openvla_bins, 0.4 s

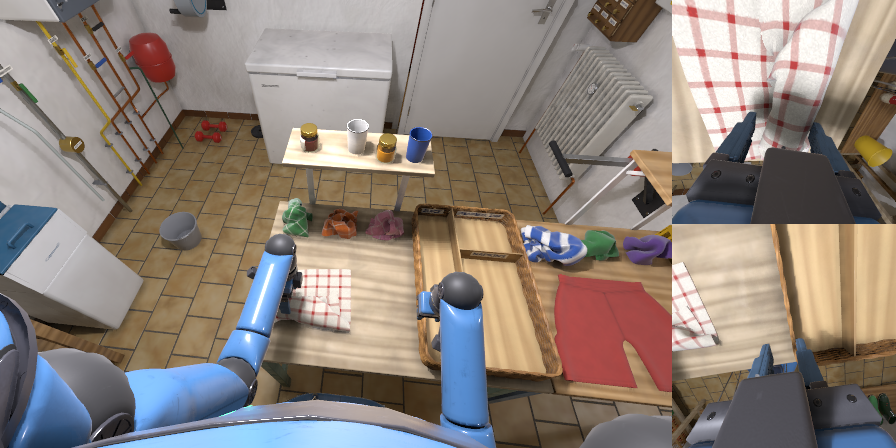R 239 233 752, 1 47 88, 99 9 -6, 34. L -145 225 895, -2 73 68, -10 68 -73, 76. Base. Head 6 54. Camera 918, 0 -58 -81

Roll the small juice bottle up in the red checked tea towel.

128 128 128 128 128 128 94 128 133 124 179 132 125 207 128 128 128 128 128
